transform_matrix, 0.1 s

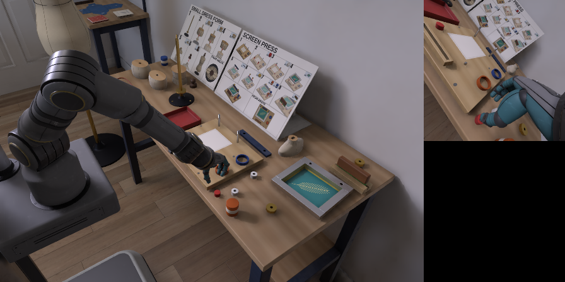R 458 -142 66, 0 0 -100, 98 19 0, 36, tips 13 15 104, 17 63 105, 3 64 105. Base. Camera 82 -691 762, 43 64 -64, 83 -56 0
matrix: -0.187 0.982 0.000 0.458 0.982 0.187 -0.002 -0.142 -0.002 -0.001 -1.000 0.066; gripper: 0.036; thumb: 0.013 0.015 0.104; index: 0.017 0.063 0.105; middle: 0.003 0.064 0.105
base: 0.000 0.000 0.000

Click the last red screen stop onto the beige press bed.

matrix: -0.239 0.971 0.000 0.451 0.971 0.239 -0.004 -0.161 -0.004 -0.001 -1.000 0.042; middle: 0.004 0.064 0.105
